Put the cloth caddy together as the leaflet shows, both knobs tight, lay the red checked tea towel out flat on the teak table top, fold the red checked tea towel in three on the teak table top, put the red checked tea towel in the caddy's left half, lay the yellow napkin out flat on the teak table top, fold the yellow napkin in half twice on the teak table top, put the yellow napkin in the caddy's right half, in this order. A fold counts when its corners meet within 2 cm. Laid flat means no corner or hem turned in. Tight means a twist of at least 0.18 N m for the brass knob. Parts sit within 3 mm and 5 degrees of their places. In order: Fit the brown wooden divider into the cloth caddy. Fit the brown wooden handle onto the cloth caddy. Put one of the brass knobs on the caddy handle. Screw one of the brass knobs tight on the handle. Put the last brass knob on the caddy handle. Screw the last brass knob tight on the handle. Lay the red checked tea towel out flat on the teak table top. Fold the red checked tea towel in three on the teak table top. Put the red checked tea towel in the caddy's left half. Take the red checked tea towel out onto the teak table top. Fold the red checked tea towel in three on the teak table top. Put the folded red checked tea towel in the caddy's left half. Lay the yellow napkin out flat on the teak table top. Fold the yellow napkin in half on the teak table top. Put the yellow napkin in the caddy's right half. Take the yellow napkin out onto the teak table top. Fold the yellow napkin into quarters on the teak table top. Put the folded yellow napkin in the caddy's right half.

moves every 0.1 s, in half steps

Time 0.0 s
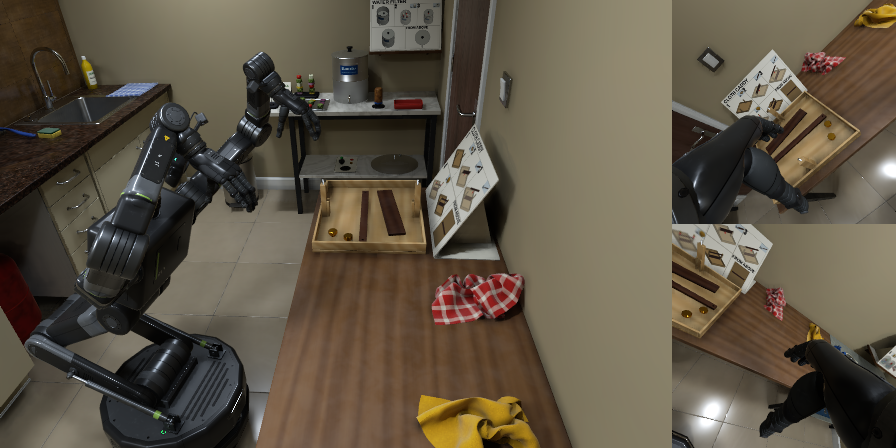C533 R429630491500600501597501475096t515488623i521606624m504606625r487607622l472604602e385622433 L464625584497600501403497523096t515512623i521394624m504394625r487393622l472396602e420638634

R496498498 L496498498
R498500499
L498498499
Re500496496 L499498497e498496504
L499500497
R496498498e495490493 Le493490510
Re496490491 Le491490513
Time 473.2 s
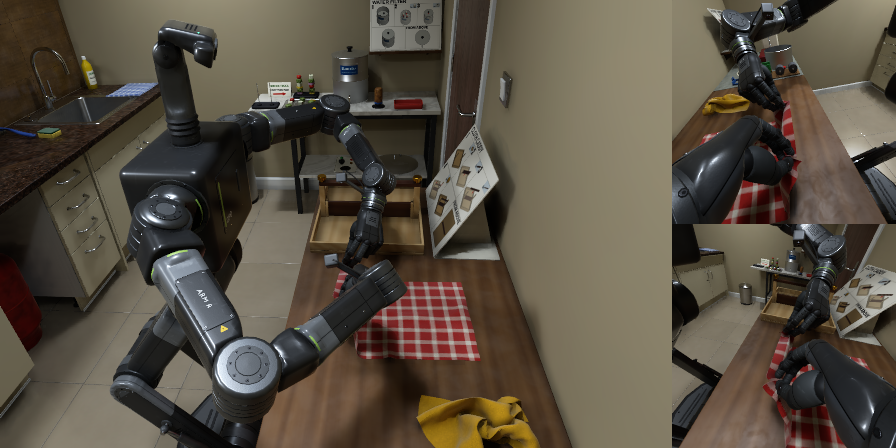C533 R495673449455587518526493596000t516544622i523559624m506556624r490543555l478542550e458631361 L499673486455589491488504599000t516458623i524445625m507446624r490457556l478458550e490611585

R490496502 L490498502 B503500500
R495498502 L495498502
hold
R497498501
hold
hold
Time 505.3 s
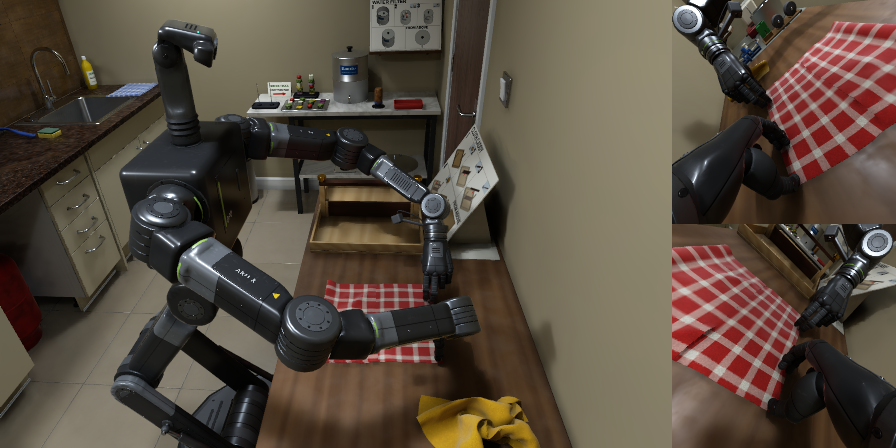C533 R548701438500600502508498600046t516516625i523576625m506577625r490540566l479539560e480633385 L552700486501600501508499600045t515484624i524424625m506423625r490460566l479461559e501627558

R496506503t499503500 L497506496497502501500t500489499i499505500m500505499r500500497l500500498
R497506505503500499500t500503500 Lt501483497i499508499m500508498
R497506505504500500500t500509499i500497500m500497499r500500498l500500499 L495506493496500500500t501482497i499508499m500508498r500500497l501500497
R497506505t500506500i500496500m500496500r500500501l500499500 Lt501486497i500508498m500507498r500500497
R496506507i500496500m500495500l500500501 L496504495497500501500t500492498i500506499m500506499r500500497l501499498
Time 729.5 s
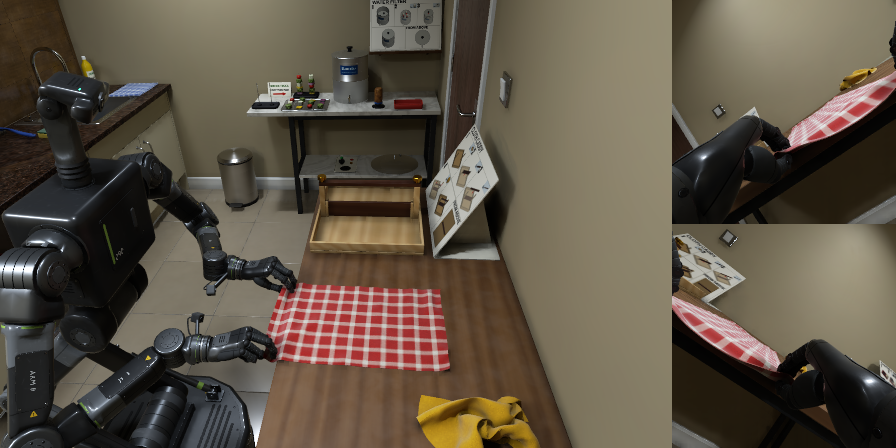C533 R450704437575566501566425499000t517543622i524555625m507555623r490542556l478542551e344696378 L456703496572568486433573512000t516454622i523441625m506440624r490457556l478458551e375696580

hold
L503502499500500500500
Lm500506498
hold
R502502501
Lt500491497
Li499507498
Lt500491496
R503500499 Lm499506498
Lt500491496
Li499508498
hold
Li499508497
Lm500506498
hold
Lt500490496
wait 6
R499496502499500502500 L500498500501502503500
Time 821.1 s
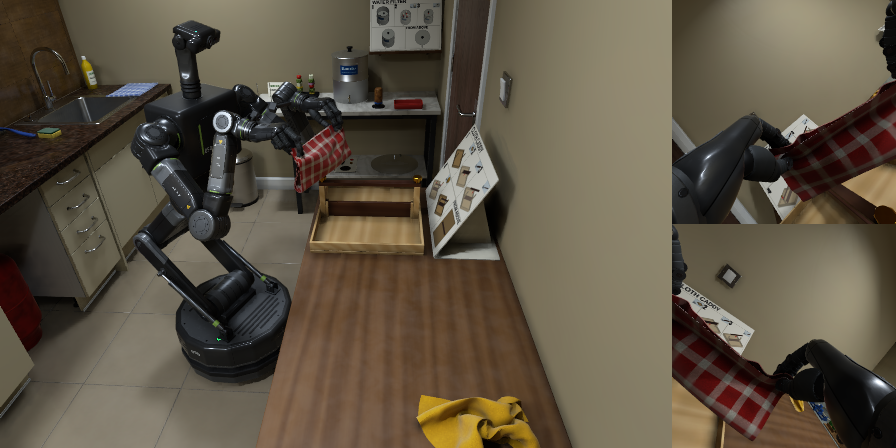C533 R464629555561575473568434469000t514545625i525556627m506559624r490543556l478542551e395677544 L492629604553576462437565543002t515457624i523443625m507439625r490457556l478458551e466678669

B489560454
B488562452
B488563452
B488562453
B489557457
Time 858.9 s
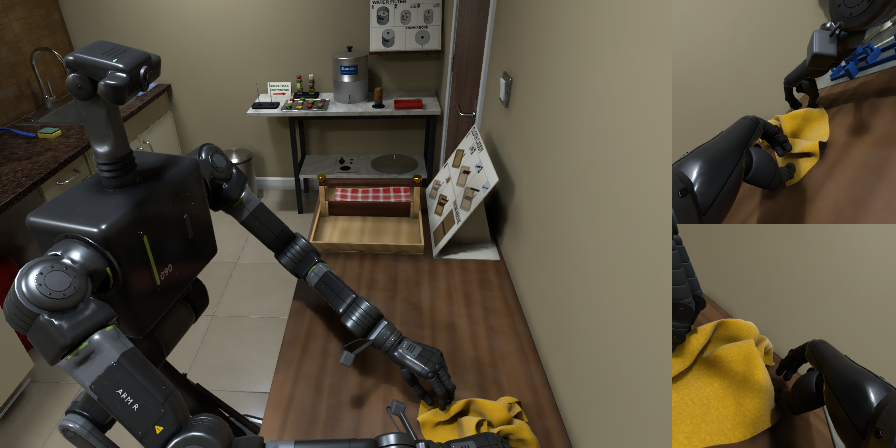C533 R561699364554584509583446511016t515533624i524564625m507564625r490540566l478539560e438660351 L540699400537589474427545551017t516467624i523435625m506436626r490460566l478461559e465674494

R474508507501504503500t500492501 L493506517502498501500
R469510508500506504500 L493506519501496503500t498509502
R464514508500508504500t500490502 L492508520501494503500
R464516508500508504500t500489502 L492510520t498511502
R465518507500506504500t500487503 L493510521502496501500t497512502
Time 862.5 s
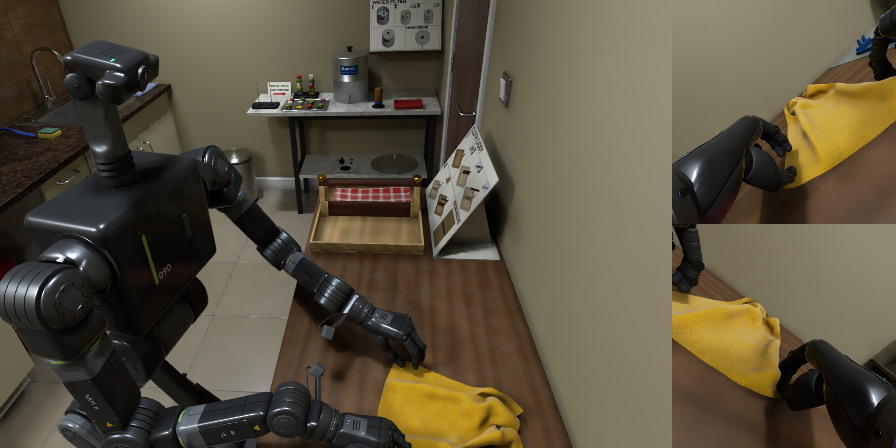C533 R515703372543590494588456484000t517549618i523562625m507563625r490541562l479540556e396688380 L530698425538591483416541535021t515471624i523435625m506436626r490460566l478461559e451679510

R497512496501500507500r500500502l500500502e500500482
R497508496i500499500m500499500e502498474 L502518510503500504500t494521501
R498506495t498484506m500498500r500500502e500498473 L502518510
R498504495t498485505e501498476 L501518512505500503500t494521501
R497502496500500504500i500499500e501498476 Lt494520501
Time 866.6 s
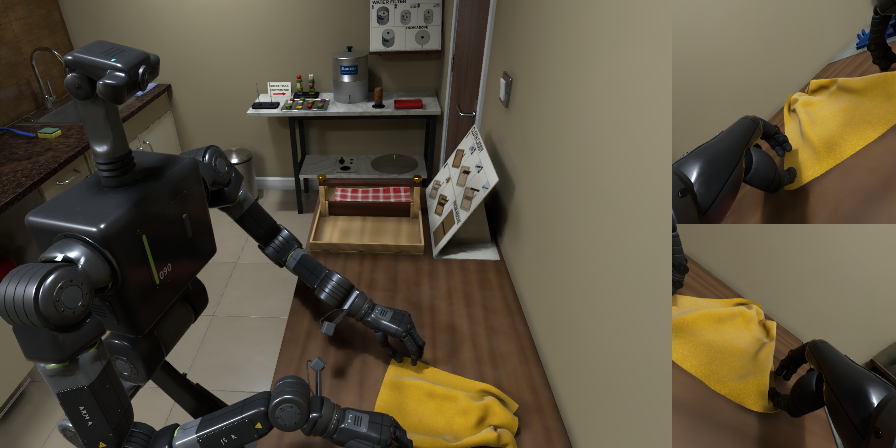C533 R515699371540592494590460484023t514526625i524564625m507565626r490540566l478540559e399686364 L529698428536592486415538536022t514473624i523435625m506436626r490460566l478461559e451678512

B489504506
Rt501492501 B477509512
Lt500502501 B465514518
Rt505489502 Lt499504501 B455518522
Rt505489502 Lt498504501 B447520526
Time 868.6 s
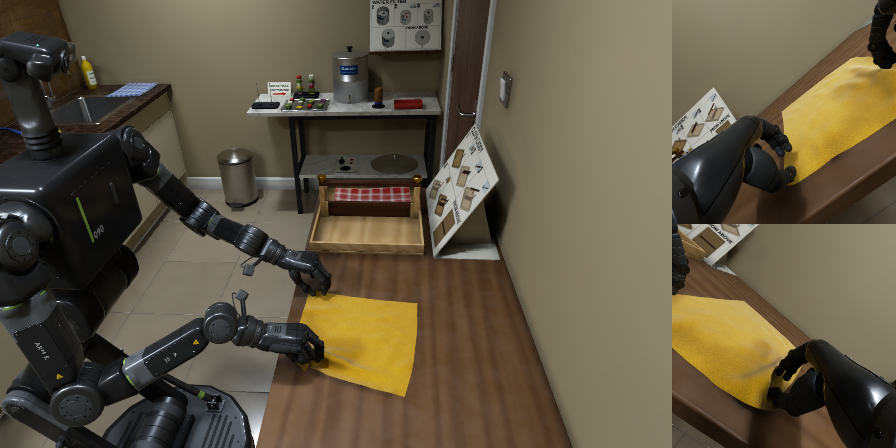C533 R474699430540592502592460502021t516528625i524564625m507565626r490540566l478540559e362686400 L478699488538592493409538518020t515471624i523435625m506436626r490460566l478461559e385679555

hold
hold
R501496498t498496501e504498493 L501494498
R500490500i500501500 L501488498m500499500
R500480500t498496500e508496489 L501478498499502502500
R497472501499502502500t500500499i500502500m500502500 L501472498500502504500i500499500m500498500
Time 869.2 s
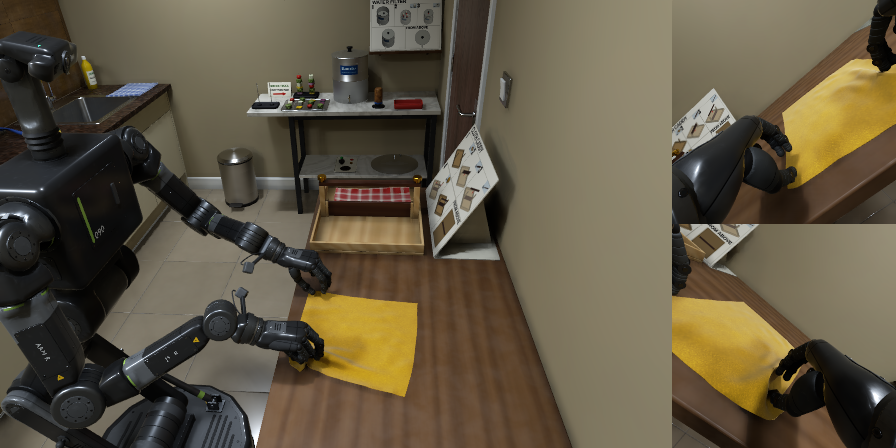C533 R474697430539592502592461502025t514525625i524565625m507565626r490540566l478540559e363686399 L478696488537593493409538519022t515472624i523435625m506435626r490460566l478461559e385678555

R496466500500502504500t500502499 L500468500501500507500
R495466502500502509500t501502499i500502500e525490486 L501466498502500510500t500502500i500497500m500497500
R496468498501502516500t501499500i500503500m500503500 L501466498503500515500t500503500i500497500m500497500
R496468495500500522500i500502500 L501466498505500521500t500502500
R495468493500500525500t500496500i500504500m500504500 L500468500505498525500t500504500i500496500m500496500
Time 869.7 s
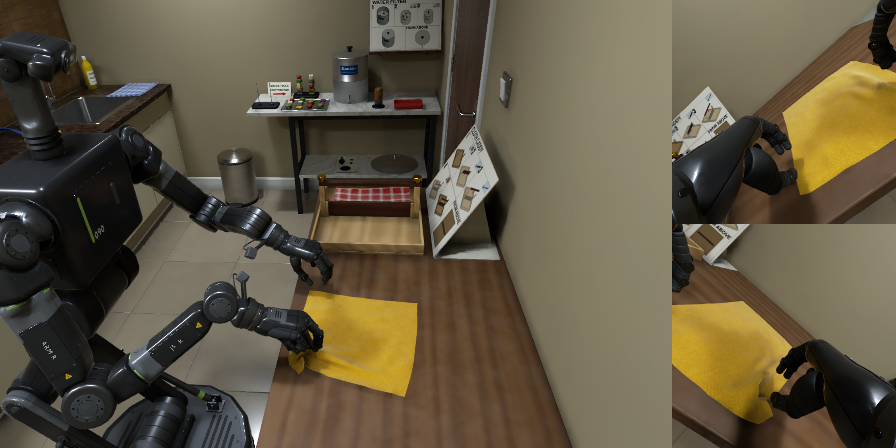C533 R473689429528596501596472501028t515525625i524568625m507569626r490540566l478540559e370683397 L478689488525597495405526519028t515475624i524432625m506431626r490460566l478461559e393675555

R491468491500502525500t500498500i500502500m500502500 L497470501505498525500t500502500i500498500m500498500
R489468490500502525500t500496500i500504500m500504500 L495472502506500523500t500504500i500495500m500496500
R489472490501500521500t500498500i500501500m500502500 L495474502505500521500t500502500i500498500m500498500
R492480489501500516500t500496500i500504500m500504500 L496478500505500516500t500504500i500496500m500497500
R494486490500500513500 L496484500502500513500i500498500
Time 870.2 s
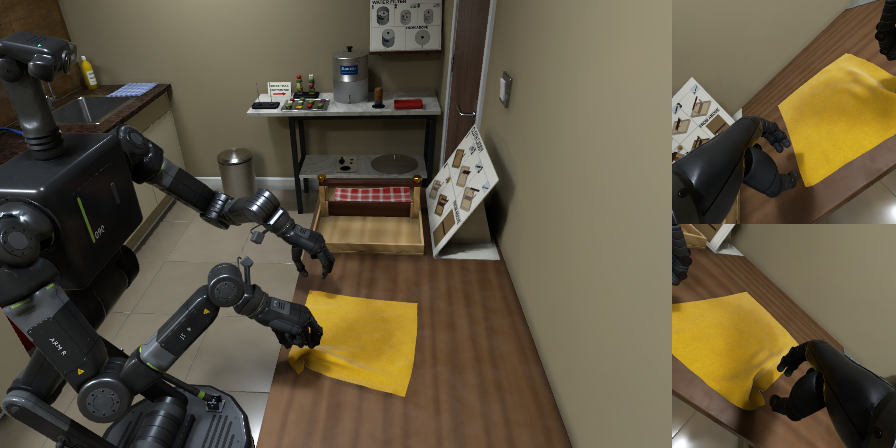C533 R470684427511599502599489500038t515521625i524573626m507573626r490540566l478540559e379679397 L476683488508600499402508520038t515479624i524427625m507427626r490460566l478461559e402671551

R495492493i500502500 L496490498
R496496498
hold
hold
R500496500
Re506504497 L499496502e506502501
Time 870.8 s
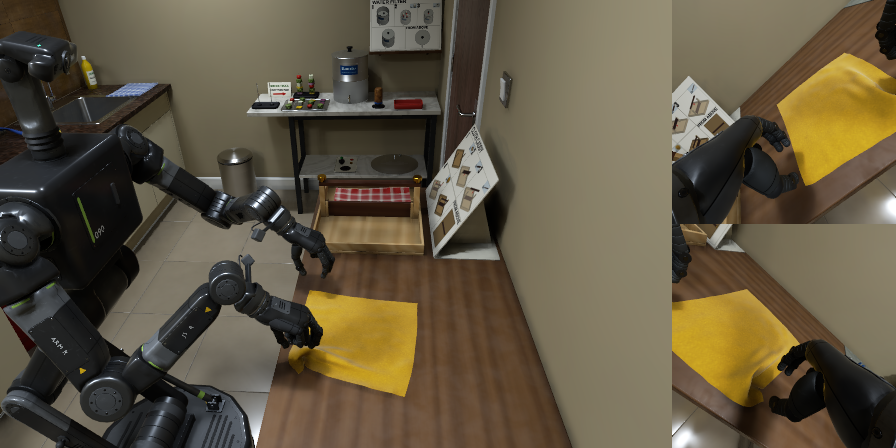C533 R470683426508600501600492500040t515519625i524574626m507575626r490540566l478540559e381678396 L476682488506600499402506519040t515481624i524426625m507426626r490460566l478461559e403670550

R498496499e511512497 Le512510499
Re514520498 Le517518498
Re520524501 L498496499e519524494
Re526528502 Le523526494
Re530530502 Le526530493
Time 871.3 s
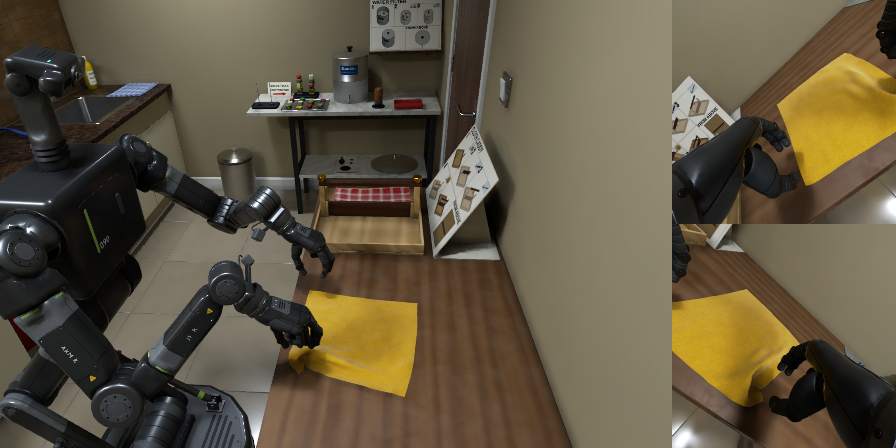C533 R470683426508600501600492500040t515519625i524574626m507575626r490540566l478540559e385683396 L476682488506600499402506519040t515481624i524426625m507426626r490460566l478461559e407675550

Re533532501 Le529532492
Re533532501 Le530532491
Re532530503 Le528528490
Re529526504 L498498499e525524491
R497498501e524522501 Le523520491
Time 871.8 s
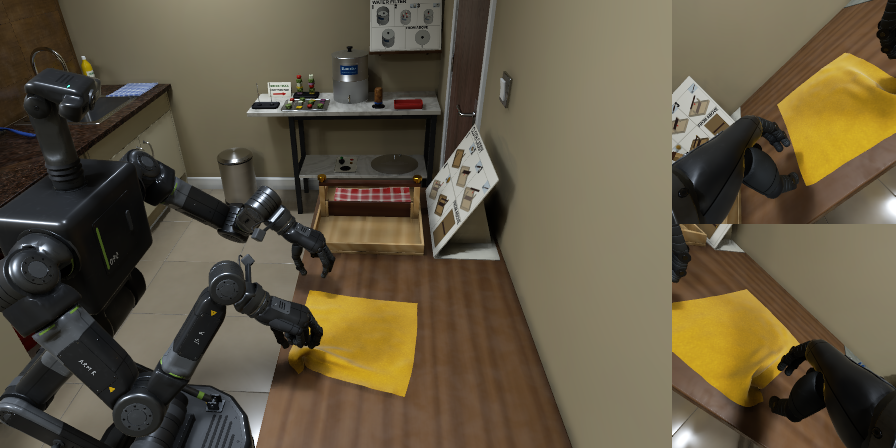C533 R470683426508600501600492500040t515519625i524574626m507575626r490540566l478540559e393691397 L476682488506600499402506519040t515481624i524426625m507426626r490460566l478461559e413682548

Re520516501 Le517516493
R498500499 L498500499
L498500499
hold
L497500501502498501500
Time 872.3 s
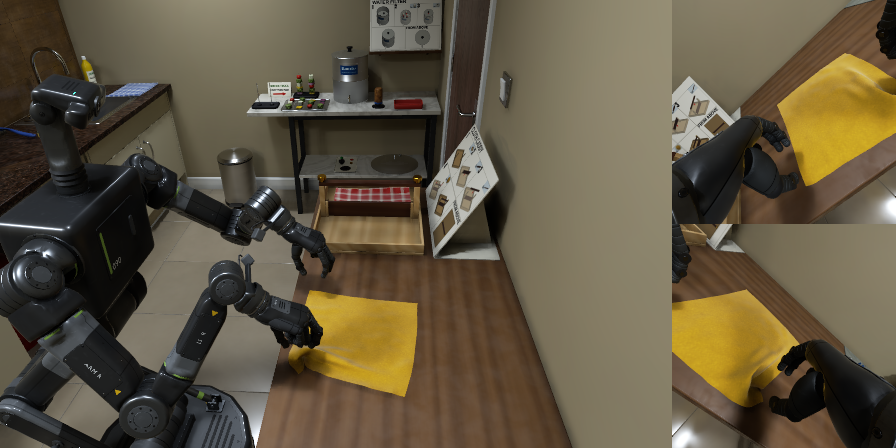C533 R470683426508600501600492500040t515519625i524574626m507575626r490540566l478540559e395693397 L476682488506600499402506519040t515481624i524426625m507426626r490460566l478461559e415684547

hold
L498498499500500500500
Rm500499500
R499502502i500501500m499500500
R502506501500502500500i500499500e505500491
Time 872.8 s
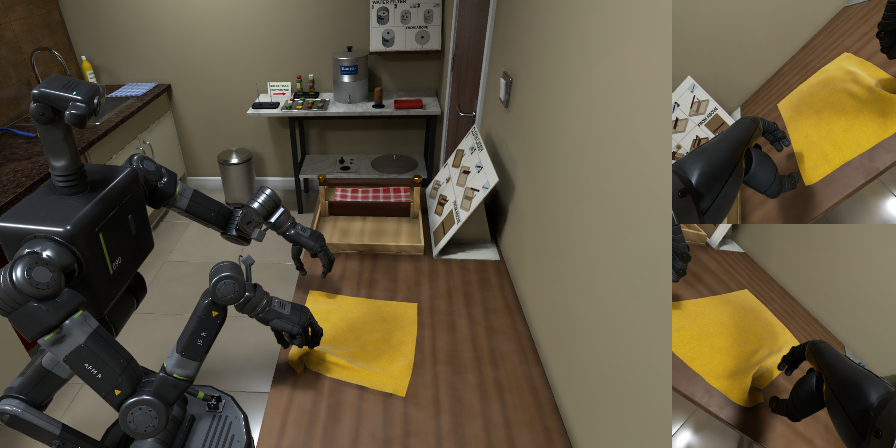C533 R470684426508600501600492500040t515519625i524575626m506574626r490540566l478540559e395693397 L476682488506600499402506519040t515481624i524426625m507426626r490460566l478461559e415684547

R506512501499504502500t500498500i500501500m500502500e506496485
R509516500499504502500t500500499i500499500m500500499e505494482
R512520499501506503500t500498500i500503500m500502500
R510524498500506504500t501500500i500501500m500500499
R509526500500506504500t500497500i500504500m500503500e496500498
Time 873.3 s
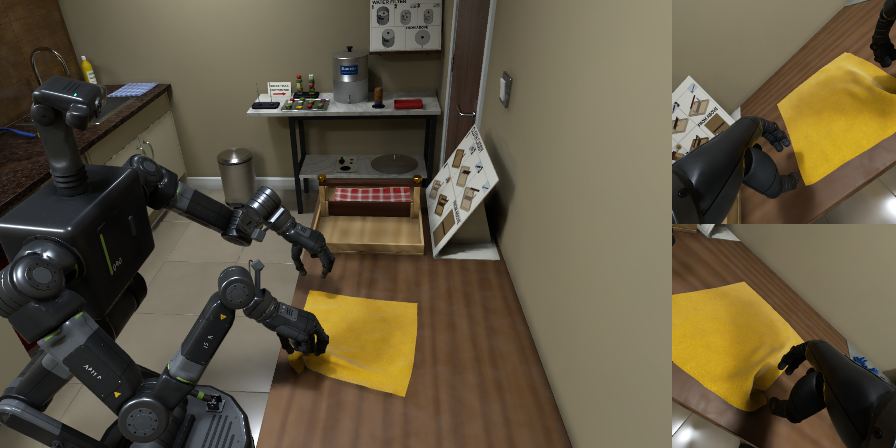C533 R472689426505600501600495495043t515518624i524576626m506576625r490540566l478540559e396693395 L476682488506600499402506519040t515481624i524426625m507426626r490460566l478461559e416685547

R507526499500506504500t500499500i500501500m500501500
R506526497501506503500t500496500i500503500m500504500e497500492
R505526498501506503500t500499500i499500500m500501500
R503526499501506503500t500497500i500503500m500503500
R502526501501506503500i500502500
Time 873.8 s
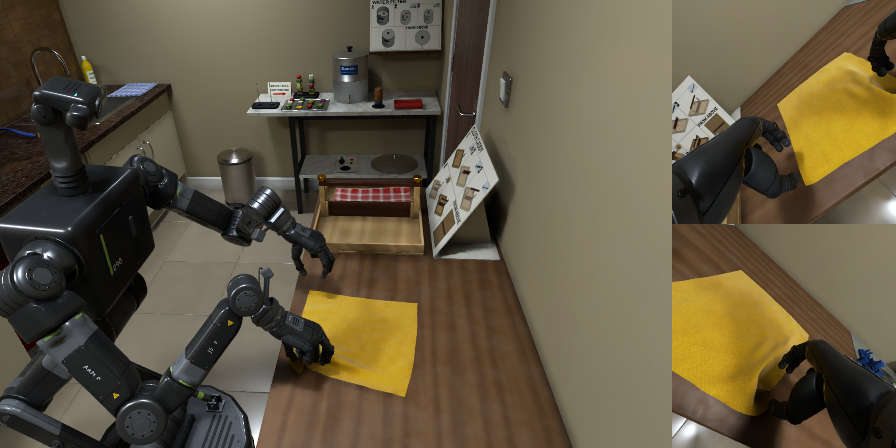C533 R474696426502600501599498490050t515515624i524579626m506579625r490540566l478540559e395693394 L476682488506600499402506519040t515481624i524426625m507426626r490460566l478461559e416685547

R500526500
R497524501
R498518499
R498514499
R498508499
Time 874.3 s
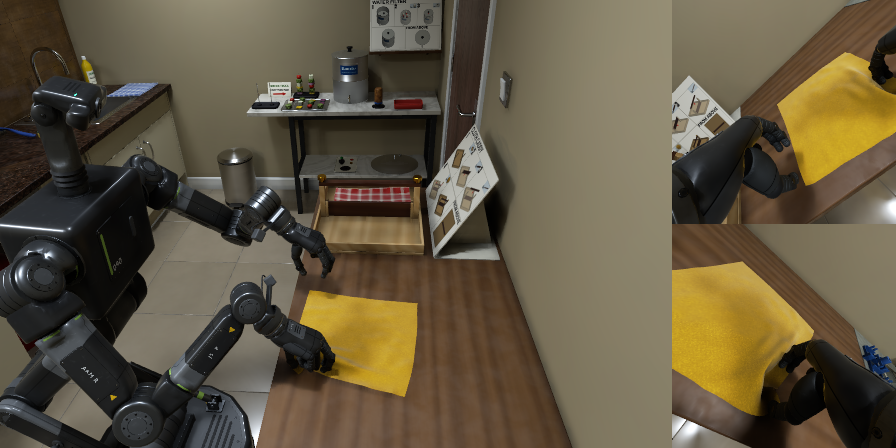C533 R474701426502600501599498489052t515514624i524580626m506580625r490540566l478540559e392695394 L476682488506600499402506519040t515481624i524426625m507426626r490460566l478461559e416685547

hold
hold
hold
hold
R497500501
R497502501
hold
R498504499
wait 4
Rt501497501i500502500m500502500
R495502497t501499501i500501500m500501500
R493504496498498499500t501494501i500504500m500503500
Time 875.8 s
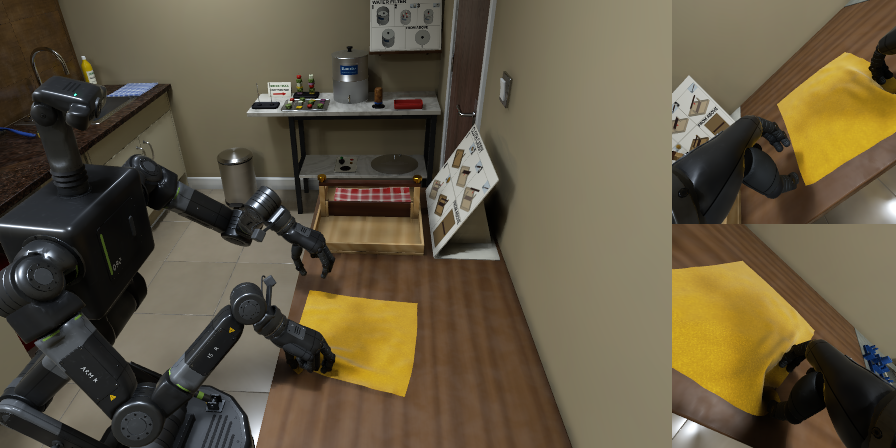C533 R474701426501600501599499489052t516514625i524581626m506581625r490540566l478540559e392695394 L476682488506600499402506519040t515481624i524426625m507426626r490460566l478461559e416685547

R491504495t500496500i500501500m500500501
R491504495500496500500t499490500i500504500m500504500
R491504495t499494500i500500499m500501500
R491504495500496500500t499490499i500505500m500505500
R491504495t499493499i500502500m500502500
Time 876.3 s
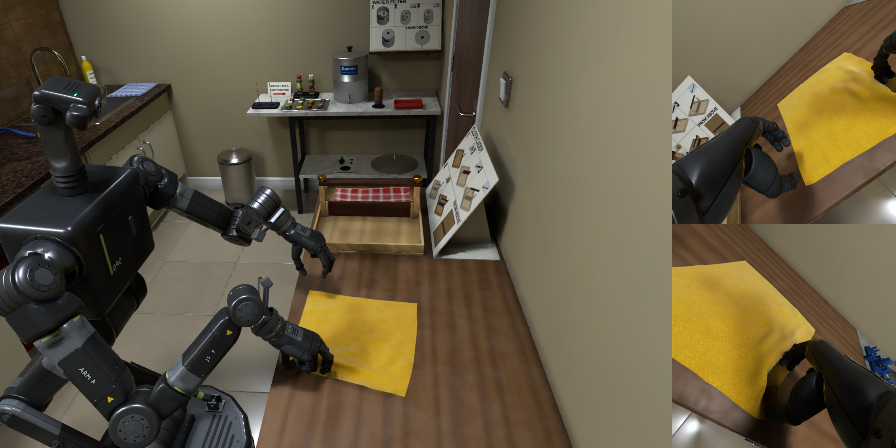C533 R473701425501600501600499492065t515506625i524586625m506586625r490540566l478540559e391695393 L476682488506600499402506519040t515481624i524426625m507426626r490460566l478461559e416685547

R491504495t499490499i500506500m500505500
R491502495498498499500t500495499i500502500m500503500
R491502495t500493499i500505500m500506500
R491504495500496500500t500497500i500502500
R491504495t500495500i500504500m500508500
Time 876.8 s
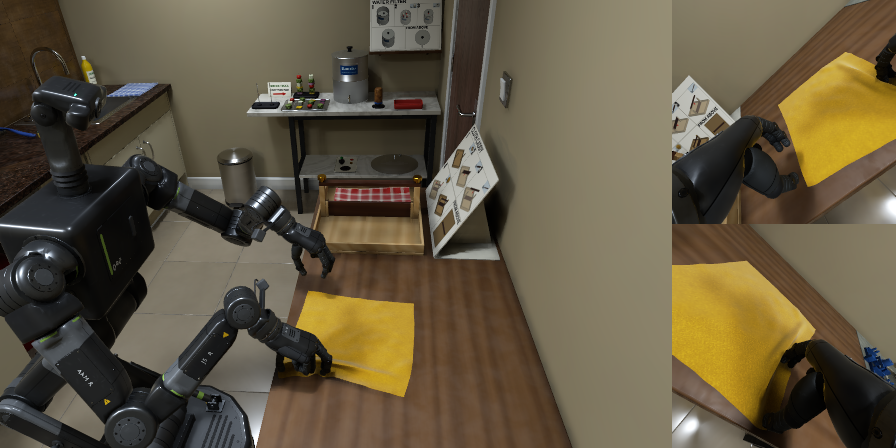C533 R471702424501600501600499494080t515497624i524591625m506592625r490540566l478540559e389696391 L476682488506600499402506519040t515481624i524426625m507426626r490460566l478461559e416685547

R492504494t500498500i500502500m500506500
R492504494500498500500t500496500i500505500m500508500
R491504495500496500500t499497500
R493504496t499498500
Rt499499500m499502500
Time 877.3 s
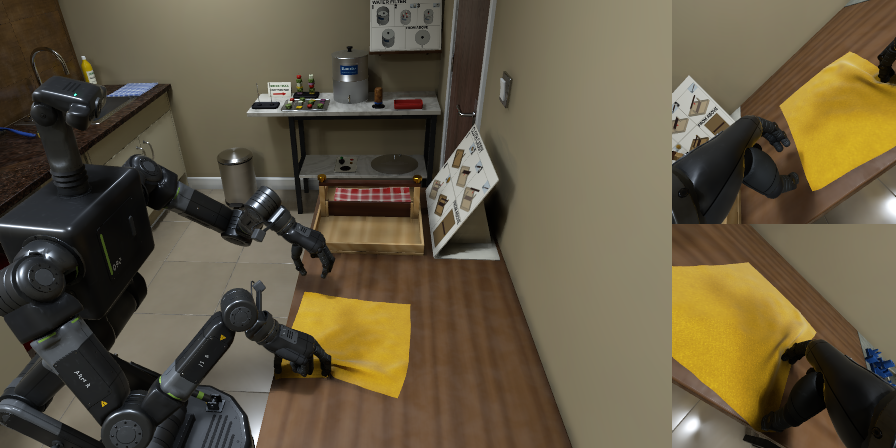C533 R470702424501600501600499496088t516495624i524596625m506599625r490540566l478540559e388696390 L476682488506600499402506519040t515481624i524426625m507426626r490460566l478461559e416685547

Rt499505501i500498500m500498500
Rt500510502i500495501m500495501r500500497l501500498
Rt500512502m500494501
Rl501500497
Rt500508501m500497500r500500497
Rl500500498
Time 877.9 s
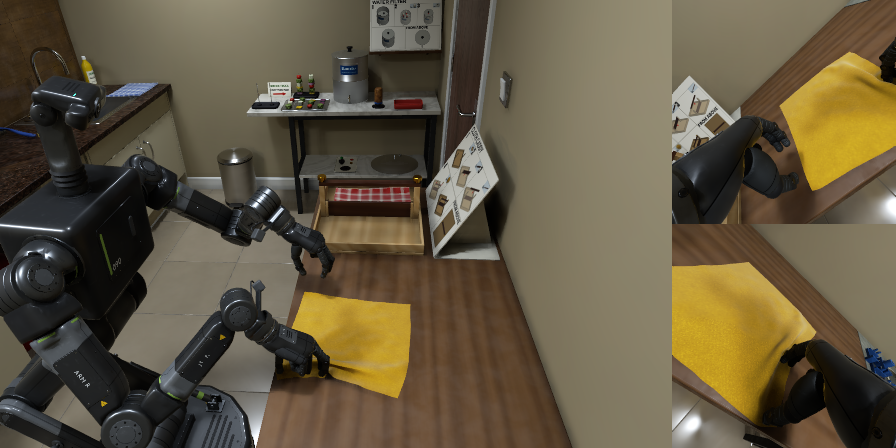C533 R470701423501600501600499496077t516500625i524591626m506594626r491540562l479540556e388696390 L476682488506600499402506519040t515481624i524426625m507426626r490460566l478461559e416685547

Rt500505500r500500497l500500498
Rt500504500r499500497l500500498
Ri500501499m500501500l500501498 L500500500
Rt500503500r499501499 L504502497
Rt500502500r500501500l500500501 L509508496502500501500
Rr500501502 L513514493501500503500
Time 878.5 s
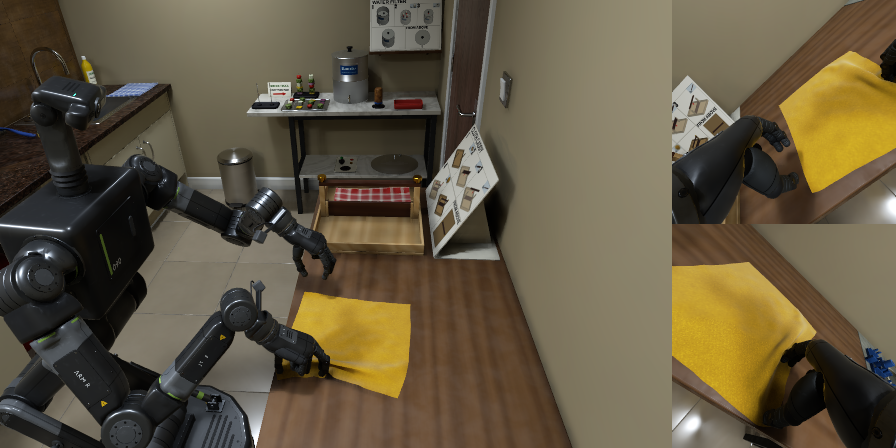C533 R470701423501600501600499496078t515500625i524592625m506594625r490541559l478540554e388696390 L477684488505600500402505519040t515481624i524426625m507426626r490460566l478461559e416685547

Rr500500503l501499503 L514518494501500503500
Rt500502500r500500503 L514522494501500503500
Rt500501500r500500503l501500502 L514524494501500503500
Rr500500502l500500502 L513526493500500504500
L512526495500500504500
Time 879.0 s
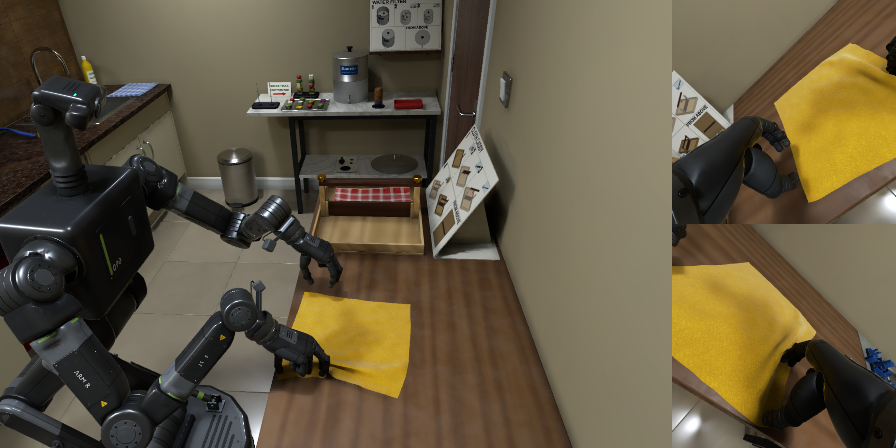C533 R470702423501600501600499496079t515499624i524592625m506594625r490541563l479540557e388696390 L481690486502600500402502519040t515481624i524426625m507426626r490460566l478461559e416686545

Rr500500501 L509528496503500504500
L506528497501500503500
Rr500500501l500500501 L503528499501500503500
L502528501
L499526502
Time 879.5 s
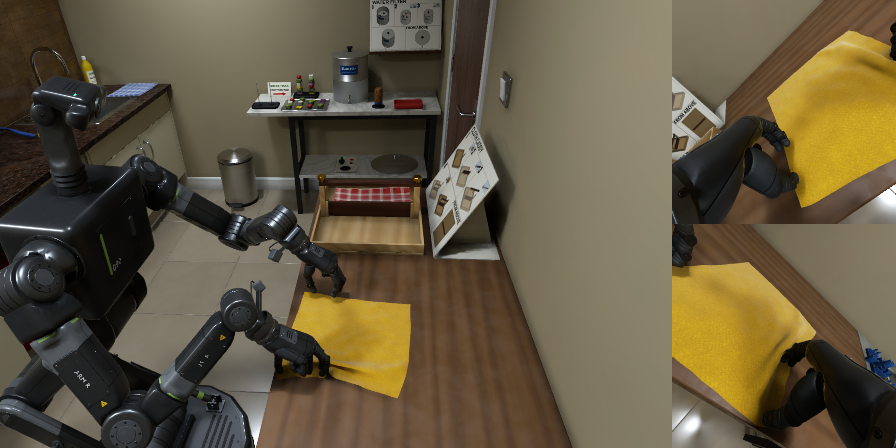C533 R470702423501600501600499496079t515499624i524592625m506594625r490541565l478539559e388696390 L482697486499600501402499519040t515481624i524426625m507426626r490460566l478461559e414687545

L499524502
L500518500
L501512498
hold
L498502499
hold
Lt501499500
hold
R499504497500502500500r500499501
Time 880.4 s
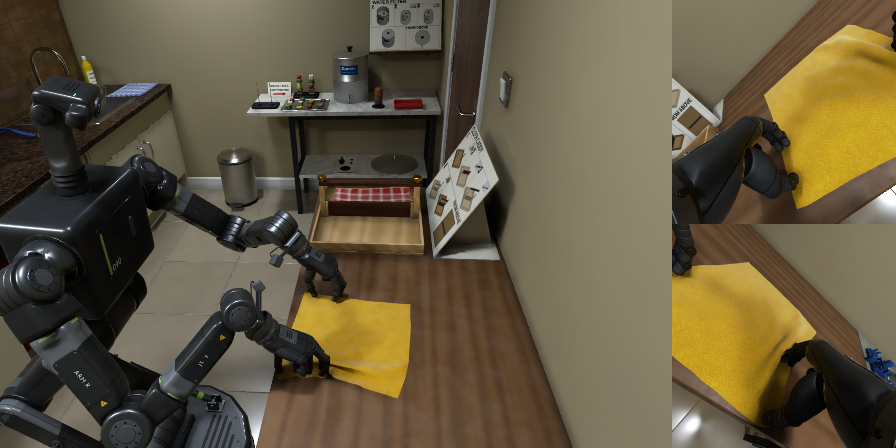C533 R470702423501600501600499496079t515499624i524592625m506594625r490541565l478539559e388696390 L482700486499600501402499519040t514481624i524426625m507426626r490460566l478461559e412689545

R498504495500506500500t500501500i500501500
R499504493500508500500t500499500i500503500m500501500l501500501 Lt502500500
R501504494500508500500t499500500i500502500r500500501
R501502494500508500500t499500500i500502500
R502502492500508500500t499501500i499500500
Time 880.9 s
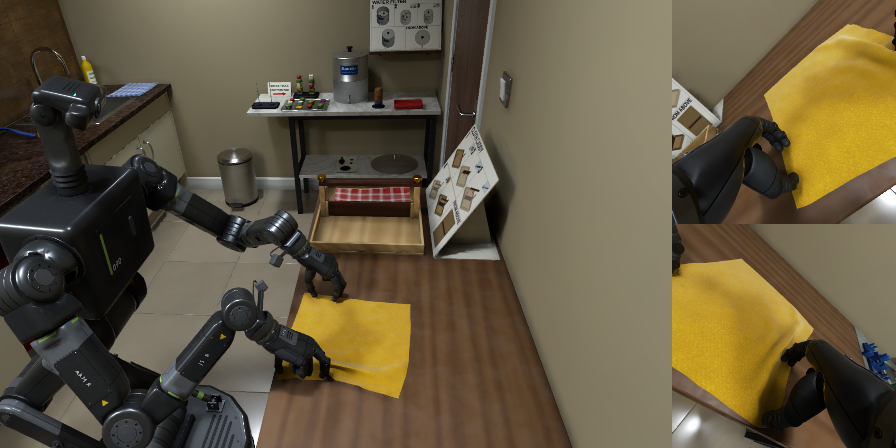C533 R470702423501600501600499490081t516498624i524594625m507595625r490540566l479539559e388696391 L482700486499600501402499519040t515481624i524426625m507426626r490460566l478461559e412689545

R500502491498508499500i499500500m499500500
R500502491498508499500i500499500m499499500
R499502493500508500500t499502500m500499500
R502502492500508500500 Lt502499500
R501502494500506500500t499503500
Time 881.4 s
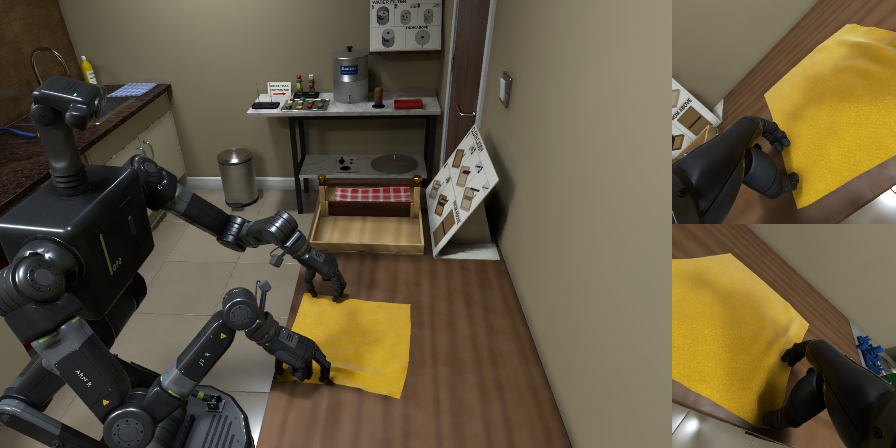C533 R470702421501600501599499483081t515498624i524594625m506594625r490540566l479539560e389696391 L482700486499600501402499519040t515481624i524426625m507426626r490460566l478461559e412689545

hold
Lt501499501
Rt499503501
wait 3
R498496499t500501500m500499500 L499498497t501500500
R498490499t500505500i500497500m500497500r500500499l500500499 L497492496
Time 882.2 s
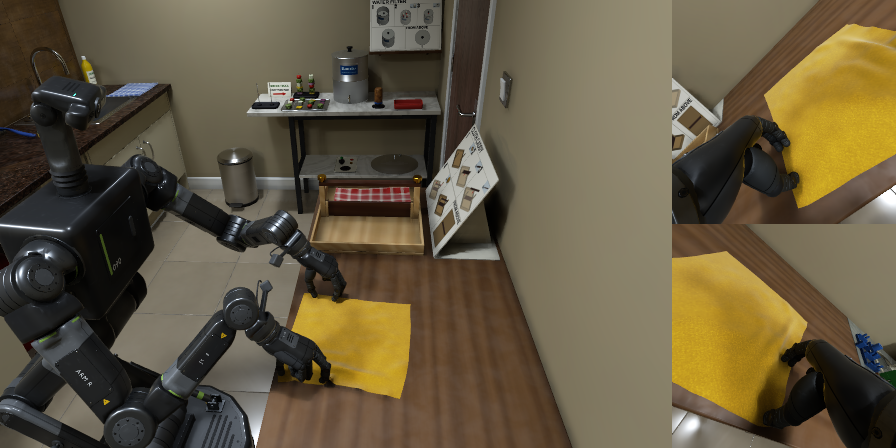C533 R470701420501600501598500482079t515500625i524594625m507594625r490540566l479539560e389696392 L482700486499600501402499519040t515480625i524426625m507426626r490460566l478461559e413689545

R500480500499500497500t500509500i500495500m500495500r500500497l500500497 L495482497
R499472502t500513501i500493501m500493500 L494472499t500501499i500499500m500499499
R498466504500498500500t501515500i500491501m500491500r500500497l501500497 L494466499499500502500t499501499
R497504501500500500500t500496499i500501499m500501500r500500502l500500502 L497504501500500500500m500499500
Rt500491499i500504499r500500502l500500502
